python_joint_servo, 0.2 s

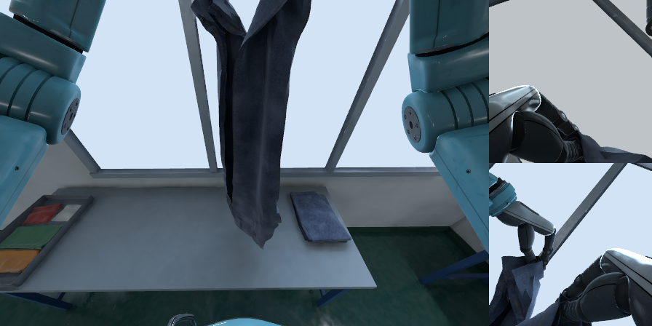R joints 99 12 -32 82 45 -84 28, 539 -53 1088, 55 34 -76, 71 29 64, 0, tips 14 40 126, 22 50 126, 6 51 127. L joints 104 12 -43 58 53 -60 15, 639 60 1086, 61 -35 -71, -65 29 -70, 0, tips 17 -39 125, 22 -53 126, 6 -47 126. Torso joints 752. Base. Head 0 40. Camera 95 0 1019, 77 0 -64, 0 -100 0
right.servo_j([1.736, 0.214, -0.559, 1.438, 0.793, -1.466, 0.485])
right.gripper.move(0.000)
right.move_thumb(0.014, 0.040, 0.126)
right.move_index(0.022, 0.050, 0.126)
right.move_middle(0.006, 0.051, 0.127)
left.servo_j([1.816, 0.204, -0.743, 1.009, 0.925, -1.045, 0.269])
left.gripper.move(0.000)
left.move_thumb(0.017, -0.039, 0.125)
left.move_index(0.022, -0.053, 0.126)
left.move_middle(0.006, -0.047, 0.126)
torso.move(0.752)
base.move(0.000, 0.000, 0.000)
head.move(0.000, 0.699)

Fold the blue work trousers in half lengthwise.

right.servo_j([1.737, 0.215, -0.558, 1.443, 0.794, -1.469, 0.487])
right.move_thumb(0.018, 0.077, 0.110)
right.move_index(0.018, 0.028, 0.115)
right.move_middle(0.005, 0.038, 0.119)
left.servo_j([1.818, 0.204, -0.743, 1.011, 0.924, -1.046, 0.272])
left.move_thumb(0.019, -0.071, 0.110)
left.move_index(0.018, -0.030, 0.115)
left.move_middle(0.005, -0.037, 0.119)
